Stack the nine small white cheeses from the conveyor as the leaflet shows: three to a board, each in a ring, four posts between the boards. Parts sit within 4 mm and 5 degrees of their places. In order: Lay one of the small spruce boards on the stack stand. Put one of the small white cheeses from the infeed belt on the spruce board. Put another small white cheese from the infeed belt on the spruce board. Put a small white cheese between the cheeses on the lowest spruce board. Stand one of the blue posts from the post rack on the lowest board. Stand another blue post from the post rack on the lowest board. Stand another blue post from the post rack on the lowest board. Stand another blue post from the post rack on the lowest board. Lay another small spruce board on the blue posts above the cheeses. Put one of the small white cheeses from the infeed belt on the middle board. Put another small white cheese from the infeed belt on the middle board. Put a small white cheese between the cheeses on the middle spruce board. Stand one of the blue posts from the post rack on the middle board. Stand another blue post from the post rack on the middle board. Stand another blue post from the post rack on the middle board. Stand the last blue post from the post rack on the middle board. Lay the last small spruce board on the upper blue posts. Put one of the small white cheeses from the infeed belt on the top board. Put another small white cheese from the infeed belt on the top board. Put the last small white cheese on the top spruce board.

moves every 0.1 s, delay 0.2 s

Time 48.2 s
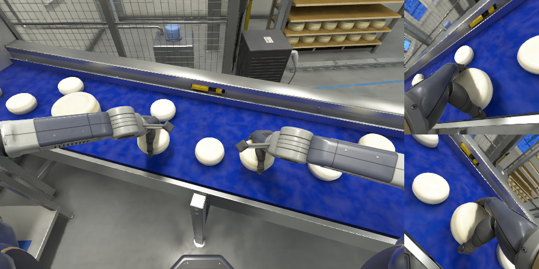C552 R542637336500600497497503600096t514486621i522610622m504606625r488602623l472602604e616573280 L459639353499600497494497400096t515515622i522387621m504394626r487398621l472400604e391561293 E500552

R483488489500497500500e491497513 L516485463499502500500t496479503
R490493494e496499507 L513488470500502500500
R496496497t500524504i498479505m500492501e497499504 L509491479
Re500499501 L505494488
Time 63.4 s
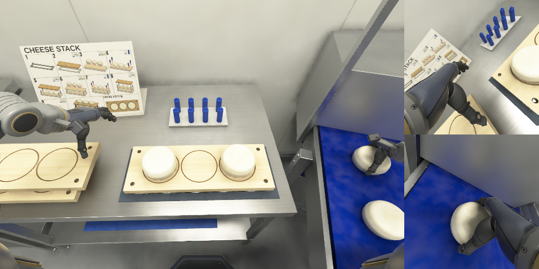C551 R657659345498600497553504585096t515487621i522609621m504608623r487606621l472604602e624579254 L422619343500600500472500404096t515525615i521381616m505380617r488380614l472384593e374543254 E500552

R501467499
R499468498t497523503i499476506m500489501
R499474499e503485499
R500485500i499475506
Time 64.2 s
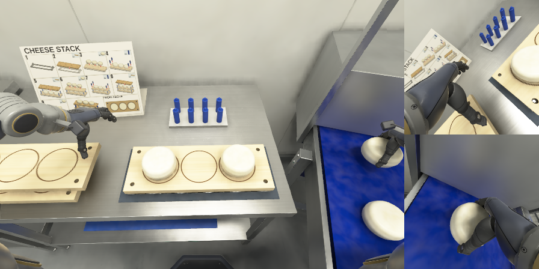C551 R657646345498600497553504585096t516486621i522610622m504606625r487602621l472601604e626571251 L422619342500600500472500404096t515525615i521381616m505380617r488380614l472384593e374543254 E500552

hold
R499496499i498475506
Rt498522504i498474507
hold
hold
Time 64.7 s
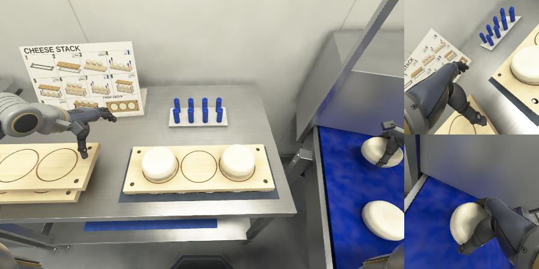C551 R657645345498600497553504585096t516486621i522610622m504606625r487602621l472601604e625571250 L422619342500600500472500404096t515525615i521381616m505380617r488380614l472384593e374543254 E500552

R498486499i499475506m501492501
R496474498
R491462498
R483456498i498475506m500491501e503472494
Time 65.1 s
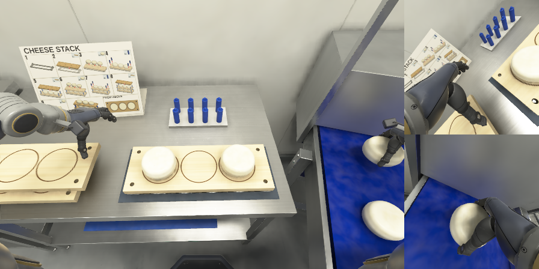C552 R656642345498600497553504585096t515484620i522610622m505605625r487602621l472601604e626570250 L422619342500600500472500404096t515525615i521381616m505380617r488380614l472384593e374543254 E500552

R472457497500498500500e502471492
R462464496500495500500e500476490
R456473496500493500500e500483493
R451483495499491500500e499487496
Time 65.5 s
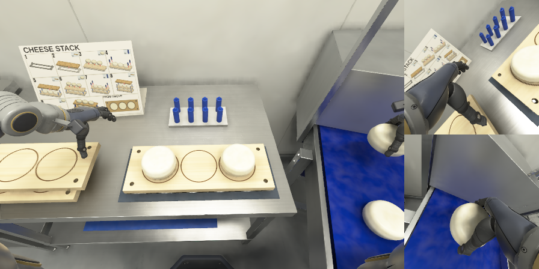C551 R647624344498600497551503586096t515485620i521610622m504605626r487602621l472601604e627559246 L422618342500600500472500404096t515525615i521381616m505380617r488380614l472384593e374543254 E500552

R450490496500491500500e499488499
R449496495500492501500e499494501
R449496496500493501500e500495503
R448499495500493501500e500497506
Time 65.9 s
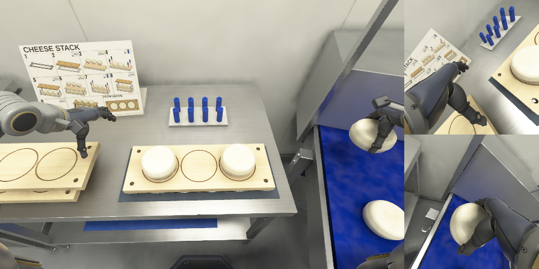C551 R629619343499600497541504591096t515484620i521610622m504605626r487602621l472601604e627552243 L422618342500600500472500404096t515525615i521381616m505380617r488380614l472384593e374542254 E500552

R448498496500493500500e500497510
R449498495500493500500e499498514
R449497496500493500500e499498517
R449498495500493500500t500523504i498474506e498499521
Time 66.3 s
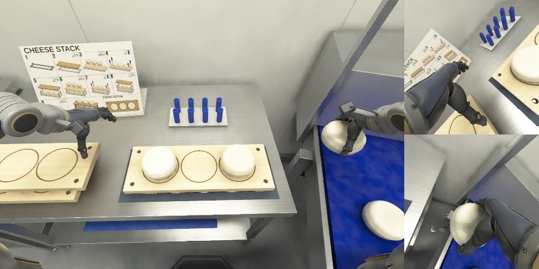C551 R606619341499600497531503595096t515484620i521610622m504605626r487602621l472601604e626551245 L422619342500600500472500404096t515525615i521381616m505380617r488380614l472384593e374543254 E500552

R448498495500492500500e498500523
R449498495500492500500e495501529
R449498495500493500500i499476506e494502532
R449498495499493501500e492504534
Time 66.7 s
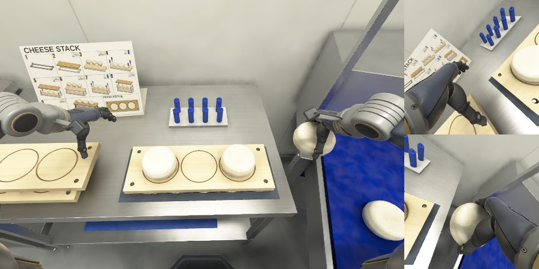C551 R580619339500600497518503598096t516485621i521610622m504605626r487602621l472601604e626551253 L422619342500600500472500404096t515525615i521381616m505380617r488380614l472384593e374543254 E500552

R449498495499493501500e488503538
R449498495500493500500t499522504i499474506e486502540
R449499495500492500500e481503542
R449499495500492500500e478503542
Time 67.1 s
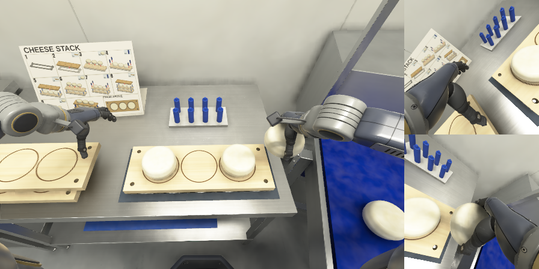C552 R558619338500600496507504600096t516485621i521610622m504605626r487602621l472601604e622552268 L422619342500600500472500404096t515525615i521381616m505380617r488380614l472384593e374543254 E500552

R450498495500493500500i498476506e474503542
R450498495500493500500e470505541
R449498496501493500500e466504540
R449499495500492500500i499473506e463504537
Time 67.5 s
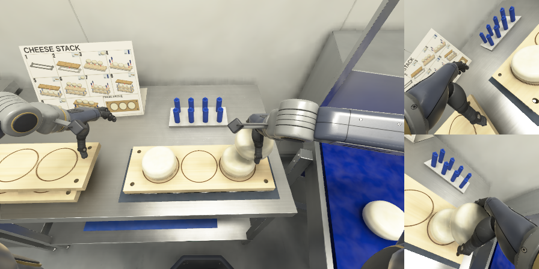C552 R535619336501600496496504600096t516485621i521610622m504605626r487602621l472601604e613553287 L422619342500600500472500404096t515525615i521381616m505380617r488380614l472384593e374543254 E500552

R450503495500491500500e461504533
R452507495500491501500e460508528
R456514496500493501500i499476506e462513524
R462522496500495500500e464517519
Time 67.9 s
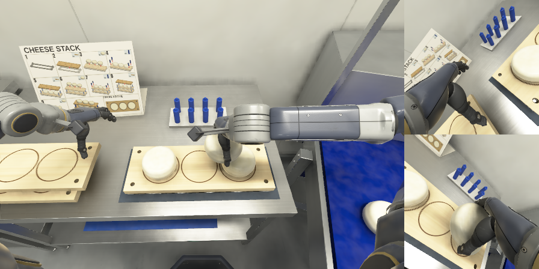C552 R512621334501600496483504599096t516485621i521609622m504605626r487602621l472601604e597556304 L422619342500600500472500404096t515525615i521381616m505380617r488380614l472384593e375543254 E500552

R474527496e472520512
R486529497t498521504i498473506e484519506
R496523498501500501500e492513502
R501514499
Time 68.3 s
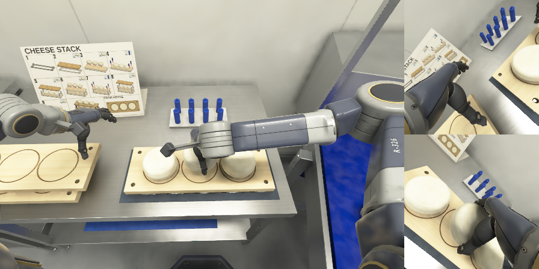C552 R498633333502600496477504597096t516485621i522610622m505605626r487602621l472601604e582564312 L422620342500600500472500404096t515525615i521381616m505380617r488380614l472384593e375543254 E500552

R502505500i499475506
hold
hold
hold
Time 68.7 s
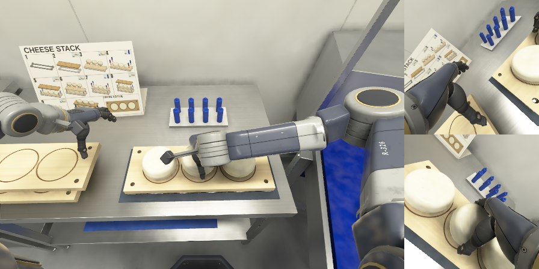C552 R497638333501600497477503597096t516484621i521609622m504605626r487602621l472601604e579567313 L422619342500600500472500404096t515525615i521381616m505380617r488380614l472384593e375543254 E500552

hold
hold
R502498499i498473506
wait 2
R501498498t499521504i498475506
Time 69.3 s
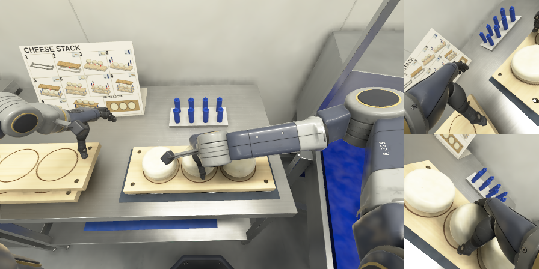C552 R497638333501600497477503597096t515484621i522610622m504605626r487602621l472601604e580567313 L422619342500600500472500404096t515525615i521381616m505380617r488380614l472384593e375543254 E500552

hold
R501499499
R501503499i499473506
R501507499
R501508499
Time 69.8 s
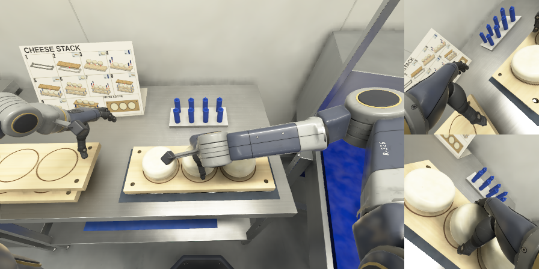C552 R497638333501600497477503597096t516485621i521610622m504605626r487602621l472601604e580568313 L422619342500600500472500404096t515525615i521381616m505380617r488380614l472384593e375543254 E500552

R501508499t500518504i499481505m501493501
Rt499505501i499494502m500498500
Rt500499500i500501500m500501500r500501500l500501500
R501501499t500497498i500501499m500502499r500503500l500502499
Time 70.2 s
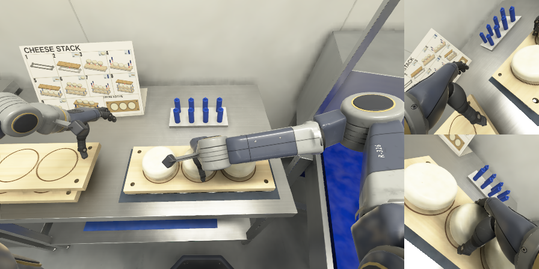C552 R497642333501600497477504597096t516484620i521609622m504605626r487602621l472601604e579570313 L422619342500600500472500404096t515525615i521381616m505380617r488380614l472384593e375543254 E500552

Rt499496498i500501499m500503499r500504500l500503498
Rt502497498i500501498m500504498r500505500l500504497
Rt500492495i500507494m500511493r500513493l500513491
Rt499493496i500506495r500510494
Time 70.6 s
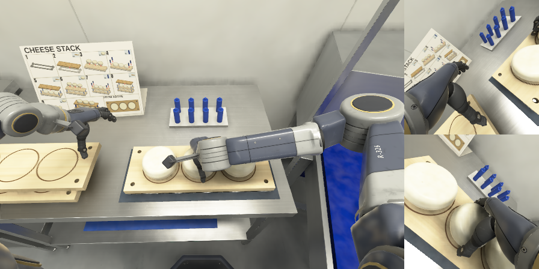C551 R497643334501600497477503597096t516481619i521613620m504608625r487605622l472602603e579571313 L422619342500600500472500404096t515525615i521381616m505380617r488380614l472384593e375543254 E500552

Rt496497498i500504497m500507495r501508495
Rt499500500i500501500r500505497l500504496
Rl500503497
hold
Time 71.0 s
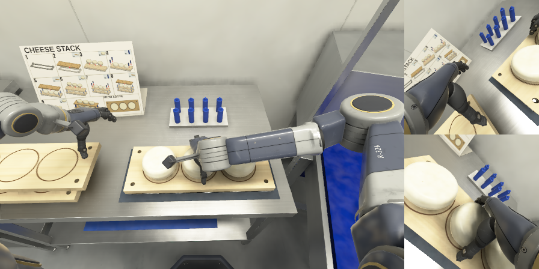C551 R497643333501600497477503597096t515474615i521619615m504618618r487616616l472614595e579571313 L422619342500600500472500404096t515525615i521381616m505380617r488380614l472384593e375543254 E500552

hold
R501489499e500492501
R501478499e500484502
R501470499
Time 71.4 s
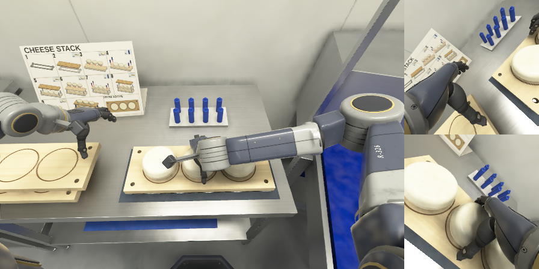C551 R497643333501600497477503597096t515475616i521619616m504619617r487620614l473614595e579571313 L422619342500600500472500404096t515525615i521381616m505380617r488380614l472384593e375543254 E500552

R501468499
R501474499
R501483499
R500492499l499502498
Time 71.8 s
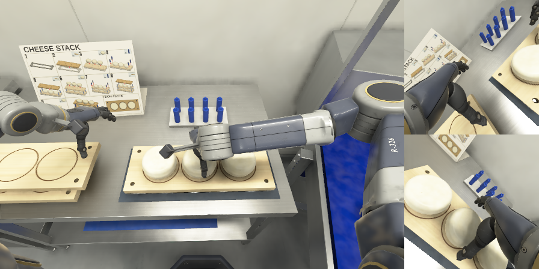C551 R497630334501600497477503597096t515475616i521619616m504619617r487620614l473614595e581563313 L422618342500600500472500404096t515525615i521381616m505380617r488380614l472384593e375542254 E500552

hold
R501499499
hold
hold
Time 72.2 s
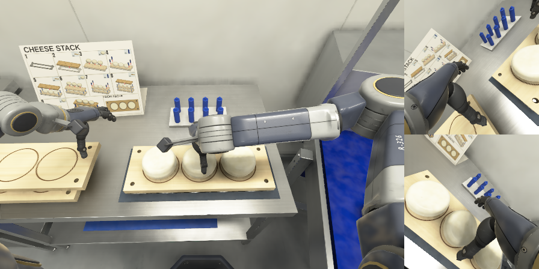C551 R497626334501600497477503597096t515475616i521619616m504619617r487620614l472613596e581561313 L422618342500600500472500404096t515525615i521381616m505380617r488380614l472384593e375542254 E500552

Lt500499501i500502501m500501500r500501500
Lt501496504i501506505m500504503r499523505l500508506
Lt500491506i502507506m501509506r500562493l502538513
Lt501489506i503507505m502511507r502573466l506568496
Lt502492504i502509504m502509505r503550449l507565464
Lt499495502l504536458
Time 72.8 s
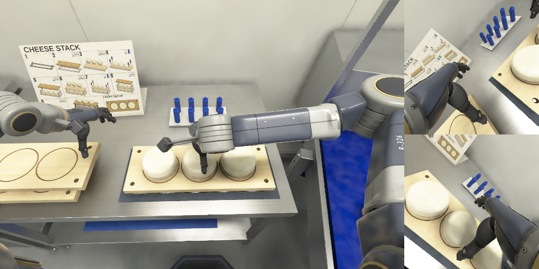C551 R497626334501600497477503597096t515475616i521619616m504619617r487620614l472613596e581561313 L422618342500600500472500404096t516521619i522385620m505384620r487410618l472398602e375542254 E500552

Lm500502501l502508470
Lr500500496
Lr500500498
Ll500500498
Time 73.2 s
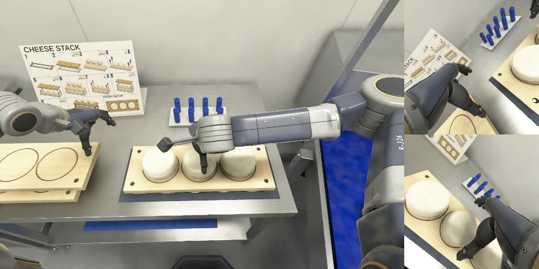C551 R497626334501600497477503597096t515475616i521619616m504619617r487620614l472613596e581561313 L422618342500600500472500404096t516513623i524394624m507393625r490459569l478462567e375542254 E500552

Ri500499500
Rt500501501i500498502r500498501
Rt501504504i501494505m500496503r500481504l500495503
Rt502508506i502491507m501492506r501438493l502462511
Rt503511506i502491506m502489507r502427466l505433492
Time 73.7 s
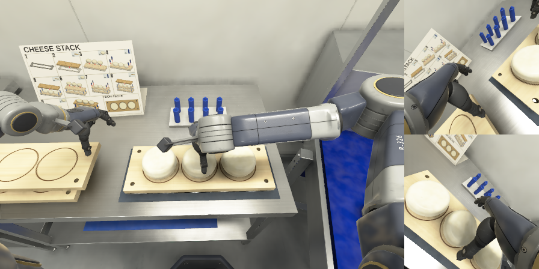C551 R497626334501600497477503597096t515475616i521618617m504619617r487618614l473613596e581561313 L422618342500600500472500404096t515512623i524394624m506393625r490460566l478461560e375542254 E500552

Rt499509504i501492504m502491505r502447450l506436463
Ri501495502r502481461l505468456
Rl502493473
Rr501500495l501500492
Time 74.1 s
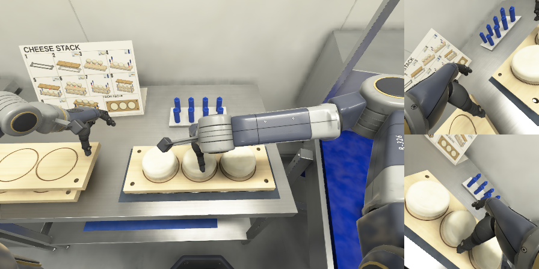C551 R497626334501600497477503597096t517485622i523608623m506609624r489543584l477545589e581561313 L422618342500600500472500404096t515512623i524394624m506393625r490460566l478461560e375542254 E500552

Rr500500498l501500498
Rl500500498
hold
Rl500500498
Rt500502501i500498501m500497500 Lt500494501i500504501m500503500
R504500506t500511501i500489500m500489500e501496499 L507500506t500484501i500515501m500511500
R507499516t500511501i500489500m500488500 L514501516t500484501i500516501m500512500
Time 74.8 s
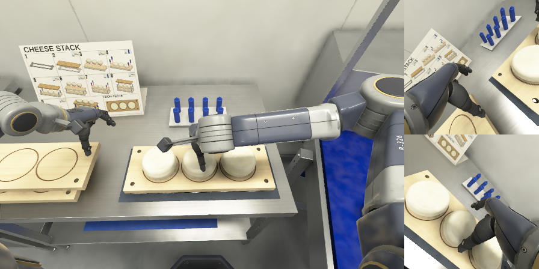C551 R497626334501600497477503597096t515488623i524604625m506607625r490540566l479539561e581561313 L422618342500600500472500404096t515512623i524394624m506393625r490460566l478461560e375542254 E500552

R512498528t500514500i500490499m500488500 L523502527499499500500t500487500i500512500m500512500e507501538
R516498538t500512500i500489500m500488500 L530502535500498500500t500487500i500512500m500512500e513501548
R518499543501501501500t500513500i500487500m500488500 L534503539500498501500t500485500i500512500m500512500e518506552
R518498544t500515500i500487500m500488500 L535503540500498500500t500492500i500512500m500512500e522508550
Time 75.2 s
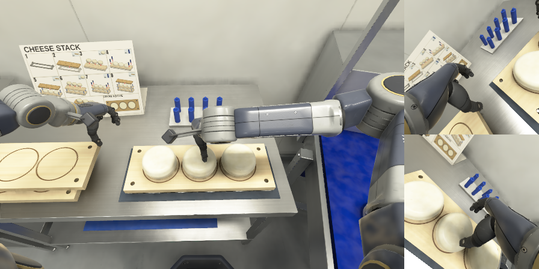C551 R500626341501600497477504597078t515500624i524592625m506594625r490540566l479539560e584559312 L428619350501600500473500404072t515495624i524411625m506406625r490460566l478461560e377543264 E500552

R517497544502500500500i500495500m500488500 L534502540501497500500t500496500i500505500m500512500e526509548
R517497544t500503500i500495500m500495500 L533502539t500498500i500504500m500505500e529510545
R517498543t500502500m500496500 L534502539501498500500m500504500e532510542
R517499543501501501500t500503500l500500499 L534503540501498500500t501496499i499504499m500502499r500500499e535511539
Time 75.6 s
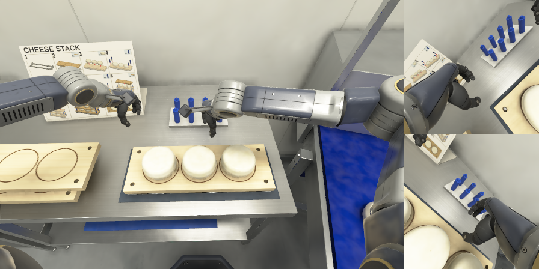C552 R507626361501600498478503597046t515517624i524578625m506579625r490540566l479539560e587559310 L442621367500600499477499403046t515483624i524424625m506421626r490460566l478461560e386546285 E500552

R516500540502501501500t499500500 L534503540501498500500t501500500i499500500m500502500r500501500e538512536
R514501534t500504500i500497500m500497500 L533503539501497500500t500496500i500502500m500503500r500500499
R512503528t500501500i500499500m500499500 L531504537501497500500t500501500i500499500m500500501r500500501
R510504524t500501500 L528504534501497501500
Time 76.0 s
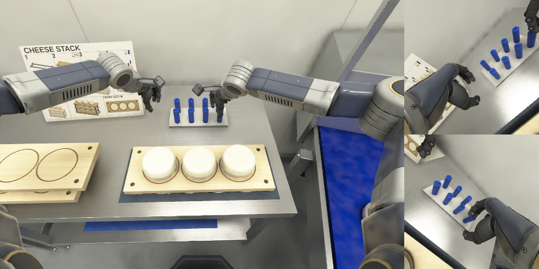C552 R515625380500600499479501598041t515519624i524575625m506575625r490540566l478539560e585561311 L457623386500600499479499402039t515480624i523427625m506425625r490460566l478461560e401551302 E500552

R507506517t500499500i500501500m500501500 L524506528t500502500m500499500
R503509507 L520507523
R501506501 L512509516
R500501499501500500500 L506510507e516509505
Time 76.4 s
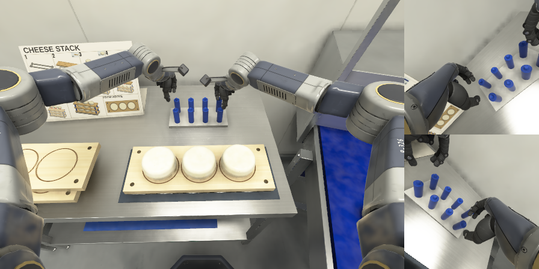C552 R519628391500600499479501598039t515520624i524574625m506574625r490540566l478539559e582564312 L470626401500600499483499401040t515481624i523426625m506426626r490460566l478461560e419558313 E500552

L502507502e509503502
Le504501500
R500500499
hold
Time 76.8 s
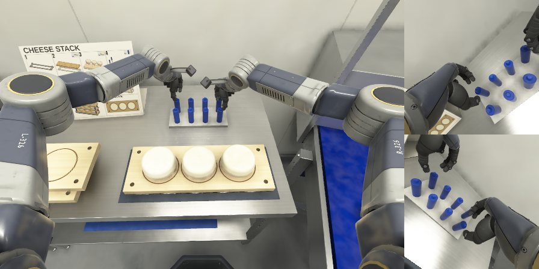C552 R519629392500600500478500598039t515520624i524574625m506574625r490540566l478539559e581565312 L474630406500600499483499401040t515481624i523426625m506426625r490460567l478461560e427561316 E500552

hold
hold
L500498498
R499499498 L500497498
hold
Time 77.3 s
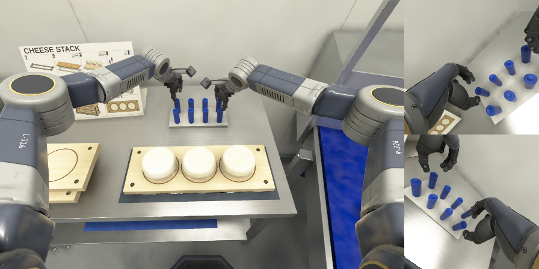C552 R519630392500600500478500598039t515520624i524574625m506574625r490540566l478539559e581566312 L474630406500600500483500401040t515481624i523426625m506426625r490460567l478461560e427561316 E500552

hold
R500499499
hold
R500502499 L499502499
R500509499 L498509500
R500516499 L498516500500500499500
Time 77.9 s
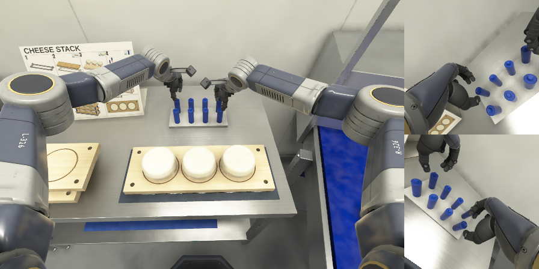C552 R519630392500600500478500598039t515520624i524574625m506574625r490540566l478539559e581566312 L474630406500600500483500401040t515481624i523426625m506426625r490460567l478461560e427561316 E500552

R499520500e494510501 L499521499
R499520500e494509501 L500520498
R500515499e495509501 L500516498
R500509498e497506500 L500510498
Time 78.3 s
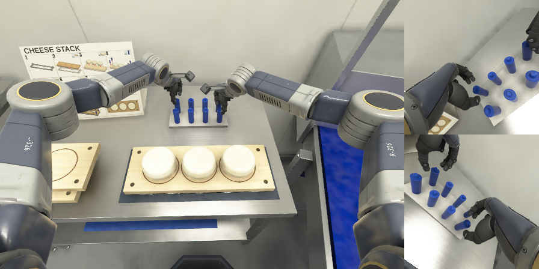C552 R519637392500600500479500598039t515520624i524574625m506574625r490540566l478539559e580569312 L473636407501600499483499401040t515481624i523426625m506426625r490460567l478461560e428565316 E500552

R500504499
hold
hold
Rt500507500i500493500m500493500 Lt500494501i500505501m500507500
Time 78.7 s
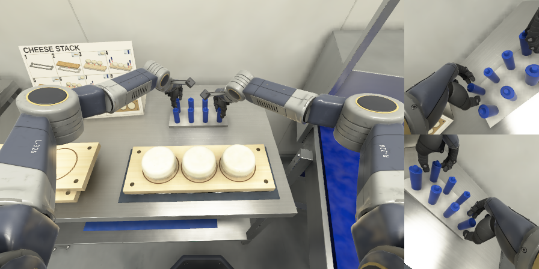C552 R519641392500600500478500598039t515520624i524574625m506574625r490540566l478539559e579571312 L473641406501600499483499401040t515481624i523426625m506426625r490460567l478461560e428568316 E500552

Rt500512500i500488500m500488500 Lt500488501i500511501m500512500
Rt500512500i500488500m500488500 Lt500488500i500511500m500513500
Rt500501500i500499500m500499500 Lt500497499i500502499m500502499r500500499
Rt500505499i499498499m500498499r500500499 Lt500493498i500504499m500503499r500500498l501499499
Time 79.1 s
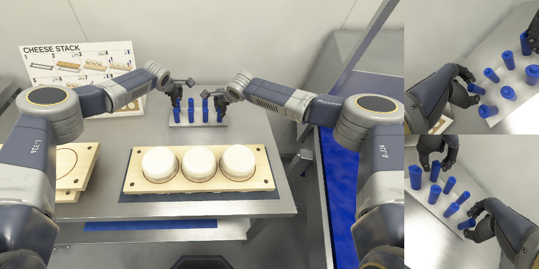C552 R519641392500600500478500598027t515525624i524568626m506568625r490540566l478539559e579571312 L473641406501600499483500401030t515476625i523431626m506432626r490460567l478461560e428568316 E500552

Rt501511496i499495498m500496497r500500497l501500497 Lt501488496i500506498m500505497r500500497l501500497
Rt501515496i499492498m500492497 Lt501485496i499508498m500508497r500500497l501500497
Rr500500497 Lr500500497l501500497
Rt501512497r500500497l501501497 Lr500500497l501500497
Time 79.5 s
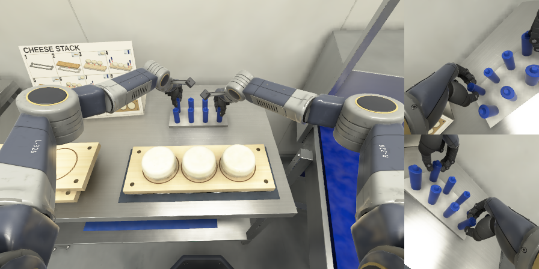C552 R519641392500600500478500598019t515530624i523564625m506564625r490540565l478539559e579571312 L473641406501600499483500401019t515470624i524436625m506436625r490460565l479461559e428568316 E500552

Lr500500497
R500497498r500500497 L500497499r500500497l500500498
R500492498m499494498r500501497l500500498 L500492499r500499497l500500498
R500486499 L500486498
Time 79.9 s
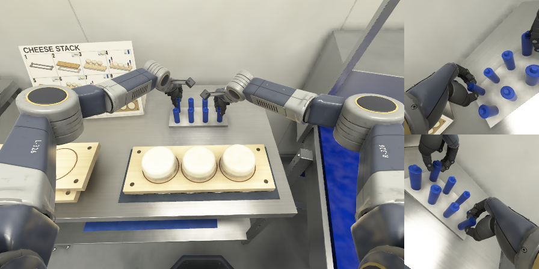C552 R519641392500600500478500598017t515531624i524563625m507563625r490540561l479540555e579571312 L473641406501600499483500401017t515469624i523437625m507437625r490460561l479461555e428568316 E500552

R500481499 L500481498r500499498l500499498
R500480498r500501498l500501498 L500480498
R500483498 L500483498
R500489499 L499489498r499499499l500499499
